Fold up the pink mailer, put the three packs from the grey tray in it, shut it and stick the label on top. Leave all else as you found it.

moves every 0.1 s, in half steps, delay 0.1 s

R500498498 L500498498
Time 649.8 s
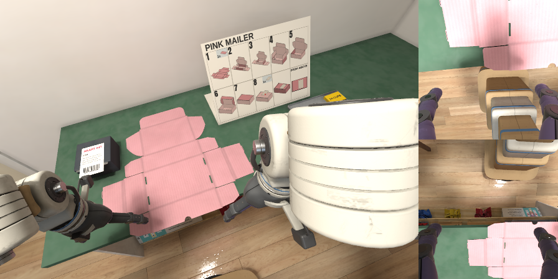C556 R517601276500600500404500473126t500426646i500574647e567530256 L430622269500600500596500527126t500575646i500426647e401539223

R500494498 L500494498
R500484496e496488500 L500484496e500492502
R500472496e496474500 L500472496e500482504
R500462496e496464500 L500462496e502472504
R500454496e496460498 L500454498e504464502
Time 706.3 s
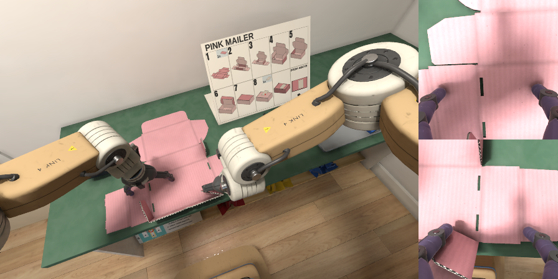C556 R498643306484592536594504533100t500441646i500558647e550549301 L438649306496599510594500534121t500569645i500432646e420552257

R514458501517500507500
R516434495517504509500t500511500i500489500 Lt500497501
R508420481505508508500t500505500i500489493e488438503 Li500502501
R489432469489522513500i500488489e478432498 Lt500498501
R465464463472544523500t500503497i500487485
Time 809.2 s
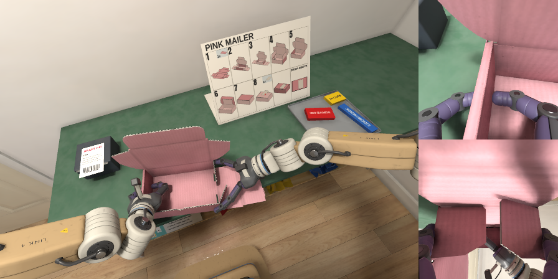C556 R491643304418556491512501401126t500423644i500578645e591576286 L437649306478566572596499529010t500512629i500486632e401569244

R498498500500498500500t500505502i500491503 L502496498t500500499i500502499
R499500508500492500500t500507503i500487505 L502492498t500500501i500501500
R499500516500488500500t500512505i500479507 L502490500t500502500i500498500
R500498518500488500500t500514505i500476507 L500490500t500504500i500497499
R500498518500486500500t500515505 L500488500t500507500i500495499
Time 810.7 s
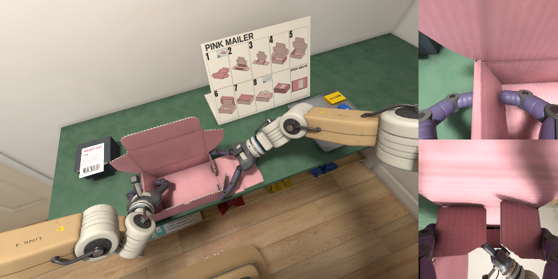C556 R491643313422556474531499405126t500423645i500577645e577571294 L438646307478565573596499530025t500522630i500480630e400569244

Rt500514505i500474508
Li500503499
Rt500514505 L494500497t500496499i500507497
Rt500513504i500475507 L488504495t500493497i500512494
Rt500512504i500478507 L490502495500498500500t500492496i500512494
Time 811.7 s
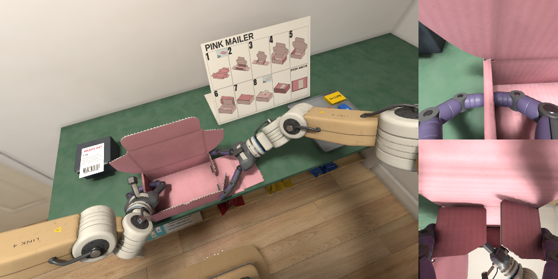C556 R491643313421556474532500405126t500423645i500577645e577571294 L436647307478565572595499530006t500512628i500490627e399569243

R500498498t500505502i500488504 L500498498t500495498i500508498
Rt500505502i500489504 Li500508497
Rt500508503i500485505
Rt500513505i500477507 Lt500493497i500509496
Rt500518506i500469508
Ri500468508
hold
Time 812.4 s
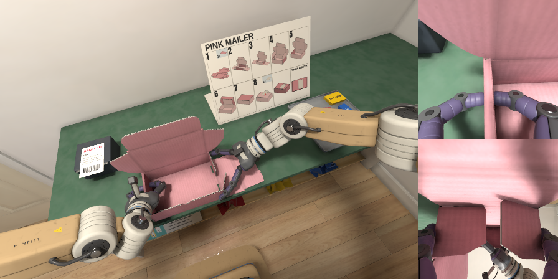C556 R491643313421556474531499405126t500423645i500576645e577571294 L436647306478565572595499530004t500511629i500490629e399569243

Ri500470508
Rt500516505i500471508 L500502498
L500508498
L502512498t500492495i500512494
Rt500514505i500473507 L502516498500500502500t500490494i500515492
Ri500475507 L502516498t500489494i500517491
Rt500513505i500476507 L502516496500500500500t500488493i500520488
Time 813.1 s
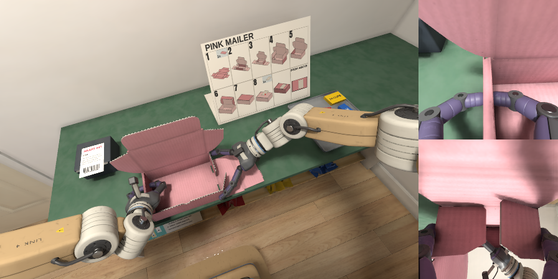C556 R491643313421556474531499405126t500423645i500576645e577571294 L436647307477565572595499531004t500511628i500490629e400569244

Ri500478507 Lt500486492i500522486
Rt500513504 Lt500485491i500523485
Rt500512504i500479506
Rt500511504i500480506
Rt500509503i500483505 Lt500488493i500520488
Rt500504502i500493503 L500512496t500495497i500509496
Rt500499500i500501500 L500506496t500499500i500501500
Rt500498499i500502499 Lt500499500
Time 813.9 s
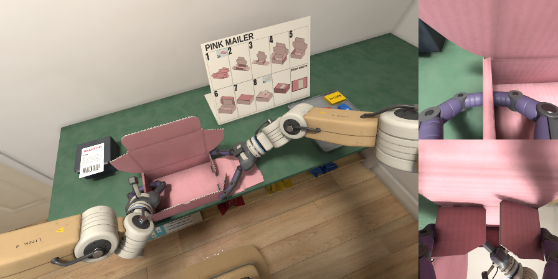C556 R491643313421556474531499405126t500422644i500577645e577571294 L436647307478566572595499530004t500511628i500490629e400569244

Ri500501499 L500508498t500499500
hold
hold
Li500502500
Rt500502501
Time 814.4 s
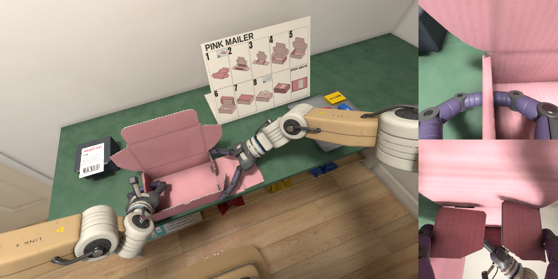C556 R491643313421556474531500405126t500419642i500580643e577571294 L436648307478566572595499530006t500511629i500489629e400569244

Rt500503501i500498501
Lt500498499i500503499
Rt500505502
Rt500507503i500492503 L500508498
Rt500512505i500483506 L500512498t500497499i500503499
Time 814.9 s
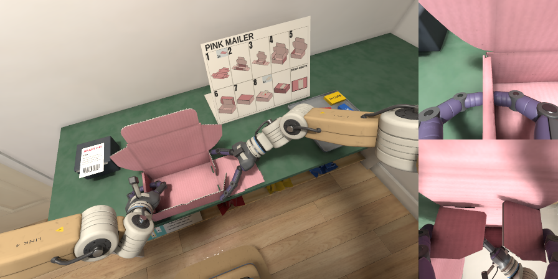C556 R491643313421556474531500405126t500420643i500580643e577571294 L436648307478566572595499530006t500511628i500489629e400569244

Rt500518507i500473508 L498518498
Rt500518506i500472508 L498522498i500504499
Rt500514505i500475507 Lt500497499
Rt500512504i500480506 L498520498
Rt500508503i500484505
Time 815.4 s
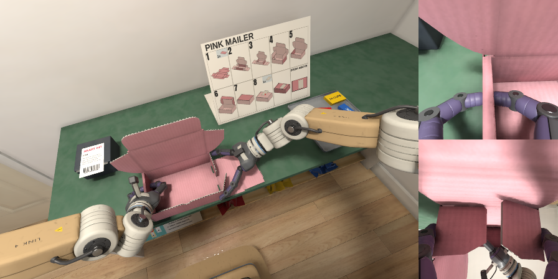C556 R491643313421556474531500405126t500424645i500577644e577571294 L436648307479567571595498530005t500511628i500489629e399569243

Rt500505502i500490504
Rt500503501i500493503 Lt500496499i500505499
Rt500502501i500495502
Rt500501500i500497501 Li500505498
Rt500499500i500498501 L500516500507496507500
Ri500498501 L500512500t500496498
Ri500499501 L502512500507496507500i500505498
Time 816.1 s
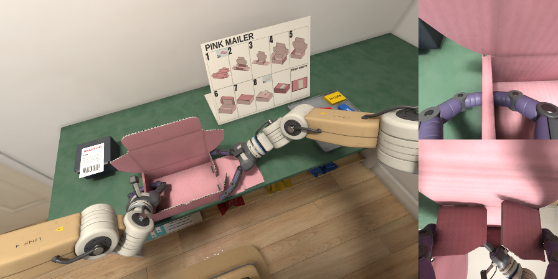C556 R491643313421556474531500405126t500422644i500579644e577571294 L436648307478568570595499531005t500511629i500489629e400570243

hold
Ri500498501 L502514500
Ri500498501 L502518500i500506498
Rt500502501 L502522500i500506497
L502524500
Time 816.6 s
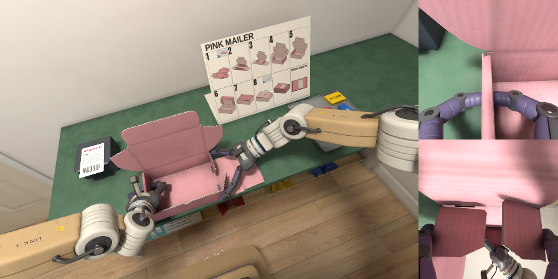C556 R491643313421556474531500405126t500419643i500580643e577571294 L436648307478568570595499530005t500511629i500489629e400570243

Rt500504502i500495502
Rt500507503i500492503 L502524500507494507500t500495498
Ri500492503 Li500507497
Rt500508503i500491504
Rt500509504i500487505
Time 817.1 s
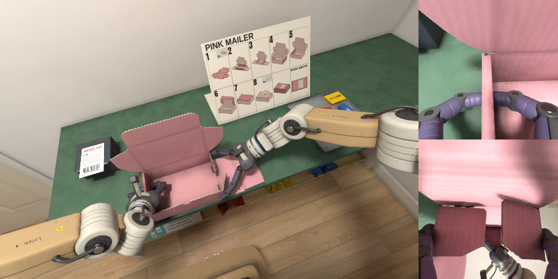C556 R491643313421556474531500405126t500421644i500578644e577571294 L436649307478568570595499531005t500510628i500489629e400570243

Rt500510503i500485505
Rt500507503i500488505 Lt500495497
Rt500504501i500491503 Li500507496
Rt500502501i500495502 Lt500497498i500506497
Rt500501500i500496501
Rt500501500i500498501 Lt500498498i500505497
Rt500501500i500498501
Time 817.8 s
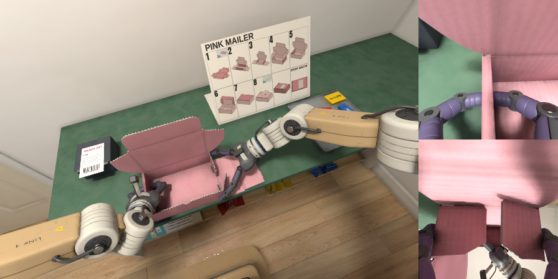C556 R491643313421556474531500405126t500422644i500578644e577571294 L436649307478568570595499531005t500511628i500489629e400570243

Rt500501501i500498501
Rt500501501i500498501 Lt500498498
Li500504497
Ri500497501
Rt500504502i500495502 Lt500498499
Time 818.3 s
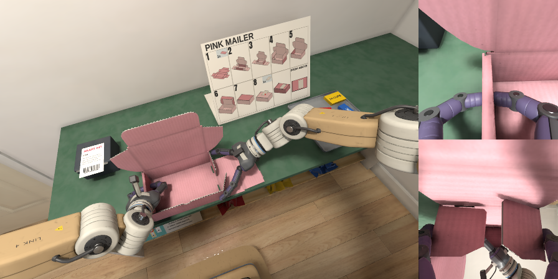C556 R491643313421556474531500405126t500420643i500579643e576571294 L436649307478568570595499531005t500511628i500489628e400570243

Rt500505502i500493503
Rt500508503i500489504
Rt500512505i500483506 L502520500t500499501i500501500
Rt500512504i500481506 L502512500t500498500i500504499
Rt500511504i500481506 L502502502t500495499i500507498
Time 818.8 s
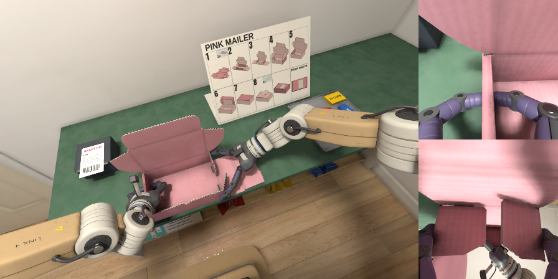C556 R491643313421556474531500405126t500423644i500577644e577571294 L436649307478569569595499531006t500512628i500489628e400570243

Rt500509503i500483506 L502494502509496507500i500507497
Rt500507503i500485505 L502488500
Rt500505502i500488504 Lt500496499i500505498
Rt500503501i500492503 Lt500498499i500503499
Rt500502501i500495502 L502496498i500502499
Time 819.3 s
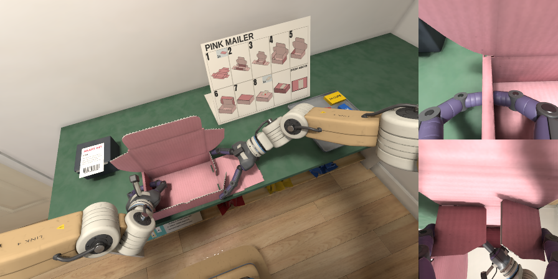C556 R491643313421556474531501405126t500423644i500577644e578571294 L436647307476567571595500531005t500511630i500490630e400570243

Rt500502501i500497502 Lt500499499i500501499
Rt500501501i500498501
Ri500499501 Lt500499500
Li500501500
Rt500502501i500499500
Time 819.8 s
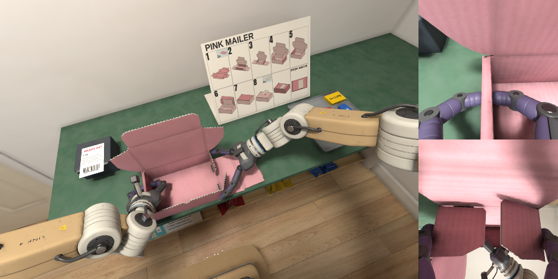C556 R491643313421556474531501405126t500420643i500579644e577571294 L436647307475566571595501532007t500512630i500489630e401570243

Li500501500
Ri500499500 Lt500500499i500501499
Rt500504502i500497502
Rt500508503i500491504
Rt500512505i500483506
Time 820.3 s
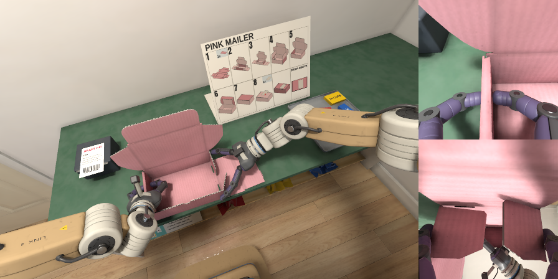C556 R491643313421556475531500405126t500419643i500580643e578571294 L436647307475566571595501532008t500513630i500488630e401570243

Rt500515505i500478507 Lt500498499
Rt500512504i500480506 Li500502499
Rt500511504i500481506 Li500503498
Ri500479506 Lt500499499i500502499
Rt500509503i500484505 Lt500501500i500500501
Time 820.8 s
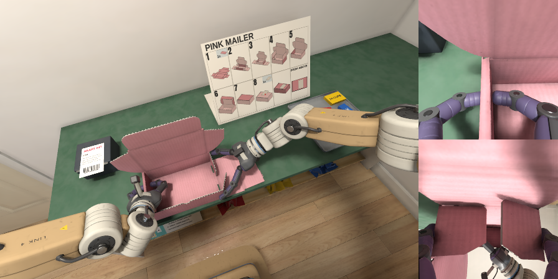C556 R491643313421556474531500405126t500424644i500577644e577571294 L436647307475565571595501532008t500512630i500488630e401570243

Rt500505502i500489504 L502496498t500503500i500498500
Rt500503501i500493503 Lt500503500i500497500
Rt500502501i500495502 L500500498t500502500
Rt500501501i500497502 L498504496
Ri500498501 L498506496
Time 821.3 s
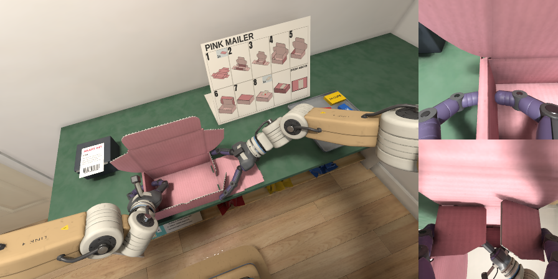C556 R491643313421556474531500405126t500422644i500577644e577571294 L437647307475565571595501532014t500516630i500485631e401571243

Rt500501501i500499501 L500508496
L500508496
Ri500499500
Rt500502501
Ri500499500
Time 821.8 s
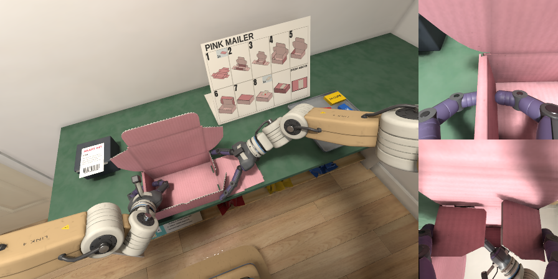C556 R491643313421556474531500405126t500420643i500579644e577571294 L437648307475566571595501532015t500516630i500485631e401571243

hold
Rt500506502i500494502
Rt500510504i500489505
Rt500513505i500483506
Rt500515505i500477507
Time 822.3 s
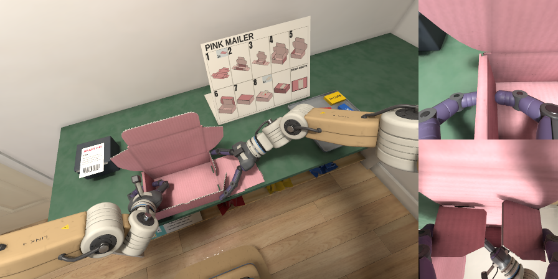C556 R491643313421556474531500405126t500422644i500578644e577571294 L437648307475567570595501532015t500516630i500485631e401571243

Ri500477507 Lt500500499
Rt500509504i500482506 Lt500499500i500503500
Rt500507503i500485505 Lt500495498i500507497
Rt500505502i500489504 Lt500488494i500516491
Rt500504501i500493503 Lt500483490i500523484
Rt500502501i500495502
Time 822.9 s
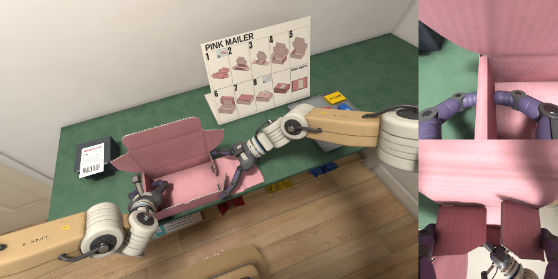C556 R491643313421556474531500405126t500423644i500577644e577571294 L437648307475567570595501532010t500514630i500487630e401571243

Rt500501500i500497501 Lt500487492i500521486
Ri500497501 Lt500492495i500518489
Rt500501500i500498501 Lt500495497i500514492
Rt500500501i500499501 Lt500497498i500511494
Ri500498501 Lt500499500i500508496
Lt500501500i500505497
Rt500501500i500498501 Lt500501501i500504498
Rt500501500 Lt500501501i500503499
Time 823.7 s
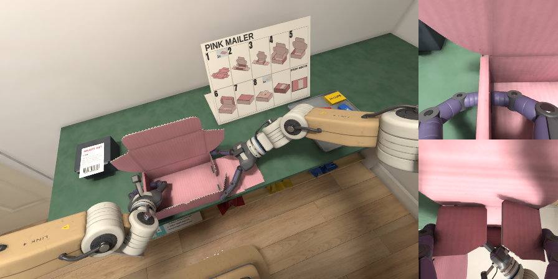C556 R491643313421556474531500405126t500421644i500579644e577571294 L437648307475567570594501533005t500510629i500488630e401572243

Ri500499501
Li500503498
Ri500498501
hold
Li500504498
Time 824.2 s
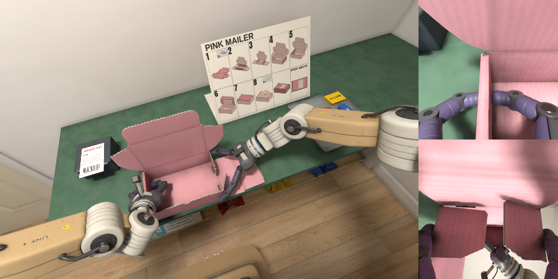C556 R491643313421556474531500405126t500420643i500581643e577571294 L437648307475567570594501533007t500511630i500487630e401571243

Ri500496502 Lt500499499i500505497
Rt500504502i500492503
Rt500506502i500490504 Lt500496498i500509495
Rt500507503i500488505 Lt500491495i500517490
Rt500510504i500483506 Lt500486491i500524483
